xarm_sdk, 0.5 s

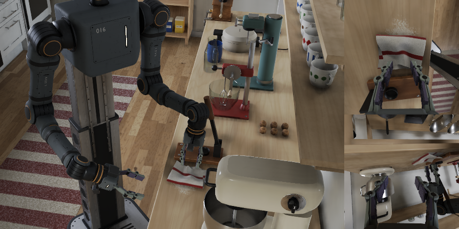R 447 -93 1005, 41 78 -48, -82 54 18, 70. L 402 167 961, 0 -11 -99, -73 -67 7, 46. Camera 1395 -634 2078, -67 48 -57, 57 82 1
right.set_servo_cartesian([446.9, -92.9, 1005.1, 160.1, 59.0, -140.6])
right.set_gripper_position(558)
left.set_servo_cartesian([402.3, 167.3, 961.4, 175.8, -4.5, -47.1])
left.set_gripper_position(368)

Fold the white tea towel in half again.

right.set_servo_cartesian([446.7, -93.0, 1005.1, 160.2, 59.1, -140.5])
left.set_servo_cartesian([411.9, 163.9, 982.6, 174.7, -5.5, -48.4])
